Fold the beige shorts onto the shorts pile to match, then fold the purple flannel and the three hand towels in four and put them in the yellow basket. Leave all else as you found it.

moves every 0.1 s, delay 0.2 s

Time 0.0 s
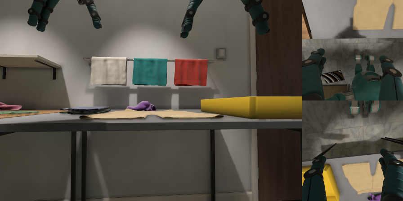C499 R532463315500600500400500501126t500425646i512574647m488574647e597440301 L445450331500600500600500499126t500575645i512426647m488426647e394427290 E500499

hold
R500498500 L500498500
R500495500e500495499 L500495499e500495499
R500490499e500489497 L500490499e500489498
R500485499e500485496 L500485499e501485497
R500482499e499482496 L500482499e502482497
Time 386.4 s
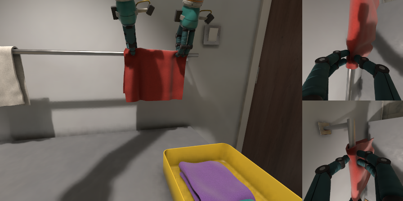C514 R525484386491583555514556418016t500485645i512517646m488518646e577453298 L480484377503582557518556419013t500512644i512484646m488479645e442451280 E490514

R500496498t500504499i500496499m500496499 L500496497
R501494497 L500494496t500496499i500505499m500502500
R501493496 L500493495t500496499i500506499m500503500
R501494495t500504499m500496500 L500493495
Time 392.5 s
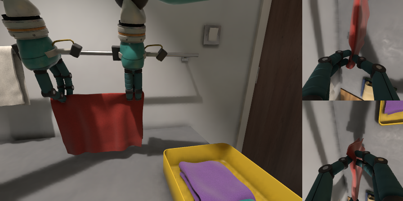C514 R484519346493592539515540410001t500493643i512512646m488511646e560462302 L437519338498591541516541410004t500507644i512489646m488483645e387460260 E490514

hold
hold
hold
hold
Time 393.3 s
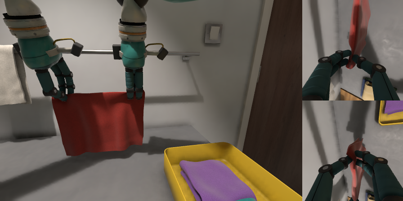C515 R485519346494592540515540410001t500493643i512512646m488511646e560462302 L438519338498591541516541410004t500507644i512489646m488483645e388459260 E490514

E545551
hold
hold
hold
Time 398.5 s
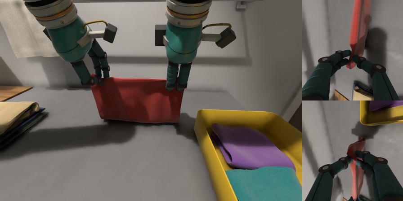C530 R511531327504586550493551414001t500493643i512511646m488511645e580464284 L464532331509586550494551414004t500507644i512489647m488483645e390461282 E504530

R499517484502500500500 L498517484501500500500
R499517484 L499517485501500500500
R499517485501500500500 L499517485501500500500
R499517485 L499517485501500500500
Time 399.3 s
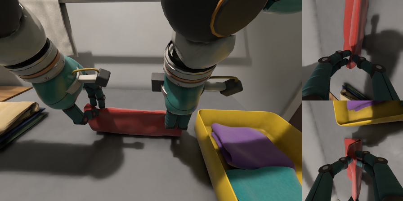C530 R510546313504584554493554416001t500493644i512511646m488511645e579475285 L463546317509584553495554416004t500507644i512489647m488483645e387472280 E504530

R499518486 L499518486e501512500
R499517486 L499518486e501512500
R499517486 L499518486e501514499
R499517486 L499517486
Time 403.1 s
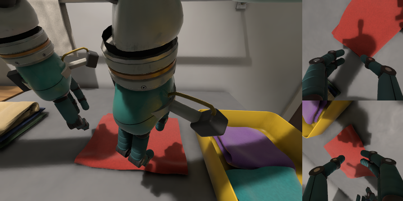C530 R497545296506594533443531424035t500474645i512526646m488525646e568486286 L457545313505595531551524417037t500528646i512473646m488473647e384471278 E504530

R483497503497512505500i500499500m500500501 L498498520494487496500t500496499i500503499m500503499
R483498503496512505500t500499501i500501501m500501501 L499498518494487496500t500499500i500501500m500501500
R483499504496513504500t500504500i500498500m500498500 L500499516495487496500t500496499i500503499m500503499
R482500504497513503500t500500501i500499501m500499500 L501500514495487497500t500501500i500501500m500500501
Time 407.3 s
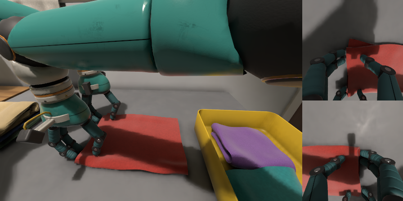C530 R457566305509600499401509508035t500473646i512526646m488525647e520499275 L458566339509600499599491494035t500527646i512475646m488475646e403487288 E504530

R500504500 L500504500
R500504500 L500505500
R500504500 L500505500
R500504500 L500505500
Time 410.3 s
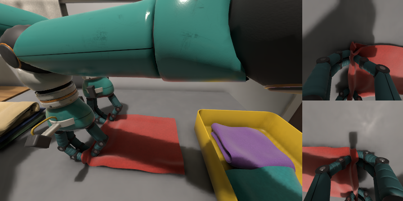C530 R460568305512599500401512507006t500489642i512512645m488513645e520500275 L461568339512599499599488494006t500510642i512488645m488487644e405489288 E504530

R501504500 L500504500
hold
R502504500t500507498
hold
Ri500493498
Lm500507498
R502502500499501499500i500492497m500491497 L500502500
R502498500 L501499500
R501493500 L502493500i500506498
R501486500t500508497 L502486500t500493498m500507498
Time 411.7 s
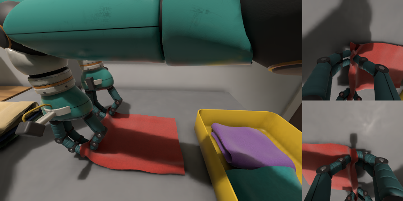C530 R461562305513599500401513508005t500489643i512512645m488512645e522498276 L462562339512599500599488494004t500510642i512489645m488488645e403486288 E504530

R510478497505500500500 L510478498502500498500m500508497
R510478497505500500500 L511478498502501498500t500492497i500508498
R511479497506500501500t500509496m500492497 L512478498503501498500
R512479497506499501500e518488509 L512479498503500498500m500508497
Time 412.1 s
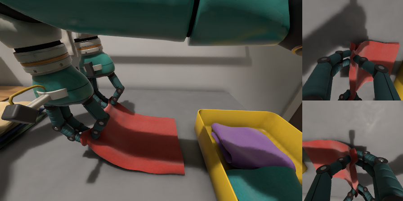C530 R465550304512599509401511509005t500489643i512511645m488512645e529495280 L466551338515599504599485493003t500509643i512489645m488489645e401481288 E504530

R512479497505499501500e517481510 L512479497502500498500t500491496i500508497m500509497
R512479497505500500500e516478509 L511479497502500497500
R512479496504500500500e515476508 L511480497502500497500
R512479496504500501500e516475508 L512480497502500497500
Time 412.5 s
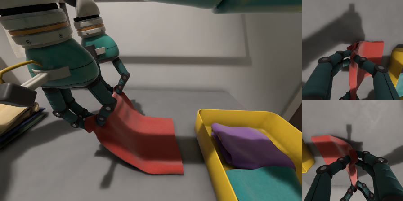C530 R470541303510598518401508509005t500489643i512510645m488511645e537490284 L472541337518598508598482492003t500510643i512490646m488489645e401477288 E504530

R513479496505500501500e516473507 L513479496503500498500
R514480495505500501500e515477505 L513480496503500498500
R512479495504500501500e514479503 L513479497502500497500
R511479495504500500500e512475502 L512479496502500497500
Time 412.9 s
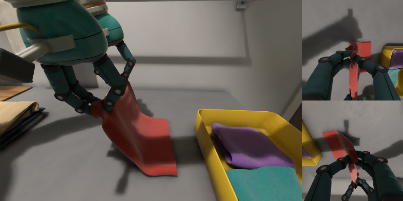C530 R476531301509596526401507509005t500489643i512510645m488511645e544479287 L477531335522597512597479491003t500510643i512490646m488490646e401473289 E504530

R510478496505499500500e510475501 L510479496502500498500
R509478497505499501500e510481501 L509478497502500498500
R508478497505500501500e508481500 L508478498502500497500
R507477497505500500500e506474499 L507478498503500498500
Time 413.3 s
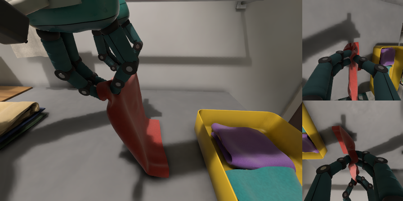C530 R480522300508594533401505509005t500489643i512510645m488511645e550468288 L482523334525596515597476490003t500510643i512490646m488490645e401469289 E504530

R506476497505500500500e505471497 L506476497503499498500i500508497
R506477497505500500500 L506477496502499498500
R505477497506500500500e505479496 L505476497502500498500
R505477497506500501500e504473495 L504477498502500498500
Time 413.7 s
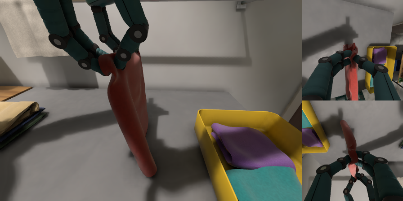C530 R484511298506591541400503509004t500489643i512510645m488511645e553458288 L486511332529594520596473490002t500510643i512490646m488490645e401464289 E504530

R504477497505500501500e504472494 L504477498503500498500
R503480498505500500500 L503481498502500499500
R501482499504500500500 L502482499502500499500
R501487499503500500500 L501489499
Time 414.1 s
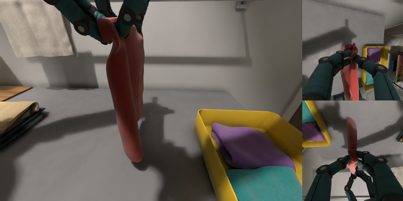C530 R486502297505588548400501509004t500489643i512510645m488511645e555447286 L487502331531592523595471489002t500510643i512491646m488490645e401460289 E504530

R500493499 L500494500
R499497499 L500497500
hold
hold
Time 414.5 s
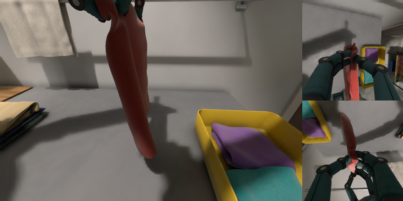C530 R486496297505585552400501509004t500489643i512510645m488511645e555443285 L488496331532592524595470488002t500510643i512491645m488490645e402457288 E504530

hold
hold
hold
L500501501
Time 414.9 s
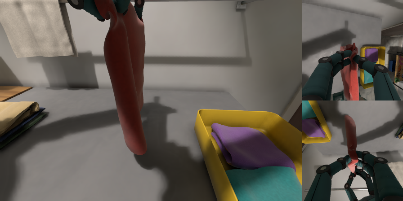C530 R486496297505585552400501509004t500489643i512510645m488511645e555443285 L488496331532592524595470488002t500510643i512491645m488490645e402457288 E504530

hold
L501501501
hold
hold
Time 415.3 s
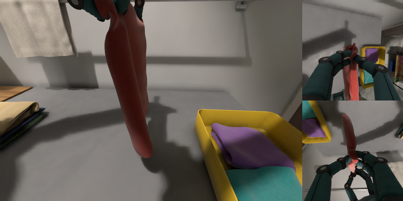C530 R486496297505585552400501509004t500489643i512510645m488511645e555443285 L488496331532592524595470488002t500510643i512491645m488490645e402457288 E504530

hold
hold
hold
hold
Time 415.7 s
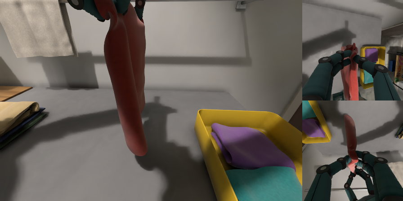C530 R486496297505585552400501509004t500489643i512510645m488511645e555443285 L488496331532592524595470488002t500510643i512491646m488490645e402457288 E504530

hold
hold
hold
hold
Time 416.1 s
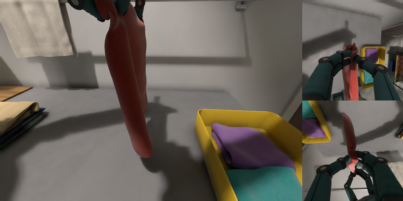C530 R486496297505585552400501509004t500489643i512510645m488511645e555443285 L488496331532592524595470488002t500510643i512491646m488490645e402457288 E504530

hold
hold
hold
B498499500
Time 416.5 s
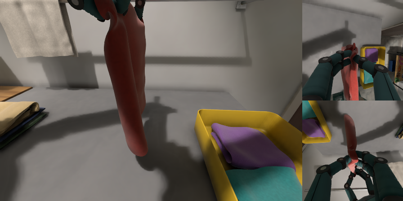C530 R486496297505585552400501509004t500489643i512510645m488511645e555443285 L488496331532592524595470488002t500510643i512491645m488490645e402457288 E504530

B493494500
B486487500
B479481500
L503498497501500500500 B472476500
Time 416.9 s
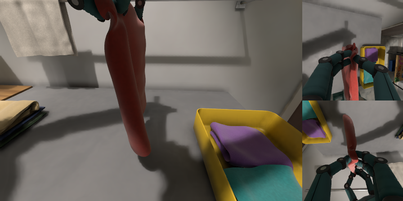C530 R486496297506585552400501509004t500489643i512510645m488511645e555443285 L488497331532592524595470489002t500510643i512491645m488490645e402457288 E504530

L501499498 B467471500
B464468500
B463467500
B463467499
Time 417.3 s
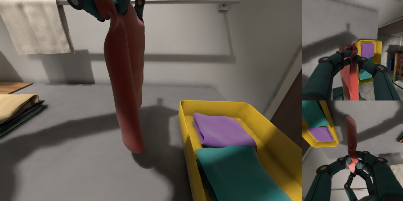C530 R486496297505585552400501509004t500489643i512510645m488511645e554443287 L488496331532591525595470488002t500510643i512491645m488490645e400457290 E504530

B465469499
B468472500
B473477500
B480482500
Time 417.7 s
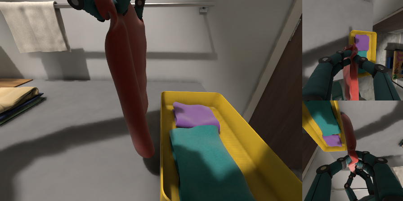C530 R486496297505585552400501509004t500489643i512510645m488511645e555443285 L488496331532591525595470488002t500510643i512491645m488490645e401457288 E504530

B487488500
B494495500
hold
hold
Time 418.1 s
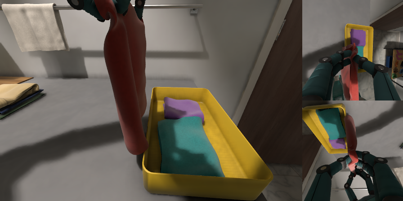C530 R486496297505585552400501509004t500489643i512510645m488511645e555443285 L488496331532591525595470488002t500510643i512491645m488490645e401457289 E504530

hold
R501499499
hold
hold
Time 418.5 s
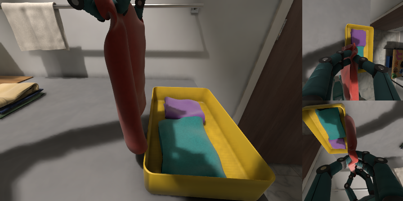C530 R486496297505585552400501509004t500489643i512510645m488511645e555443284 L488496331532591525595470488002t500510643i512491645m488490645e402457288 E504530

hold
hold
hold
hold
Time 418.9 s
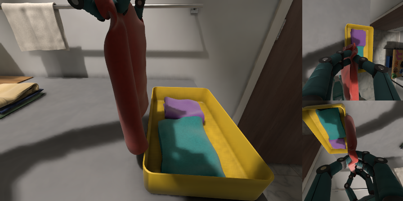C530 R486496297505585552400501509004t500489643i512510645m488511645e555443285 L488496331532591525595470488002t500510643i512491645m488490645e402457288 E504530

R500500500 L500500500
hold
hold
hold
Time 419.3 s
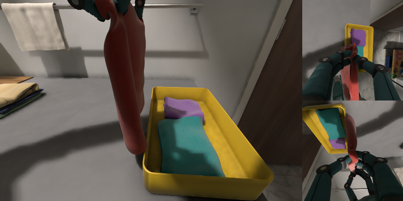C530 R486496297505585552400501509004t500489643i512510645m488511645e555443285 L488496331532591525595470488002t500510643i512491645m488490645e401457288 E504530

hold
E493508
E474526
E456545
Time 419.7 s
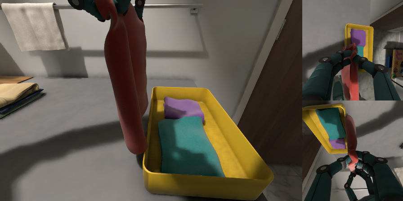C530 R486496297505585552400501509004t500489643i512510645m488511645e555443285 L488496331532591525595470488002t500510643i512491645m488490645e401457288 E504530

E451549
E465535
hold
hold
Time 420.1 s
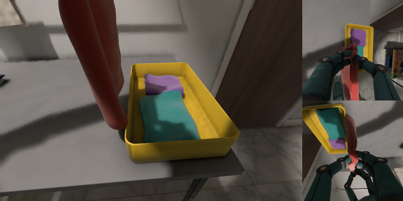C539 R476493296498585552400501494004t500489643i512510645m488511645e547440293 L474493329528591529595470502002t500510643i512491645m488490645e394454274 E496538

hold
hold
hold
hold
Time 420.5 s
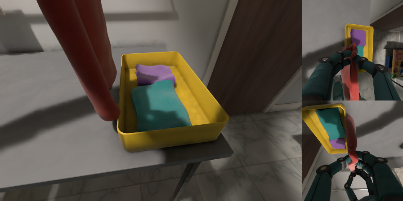C542 R472492295494585552401501488004t500489643i512510645m488511645e543439297 L467492328526591531595470508002t500510643i512491645m488490645e392453268 E492542

hold
hold
hold
R500504499499500500500 L500504499
R501508498 L501508499499500501500
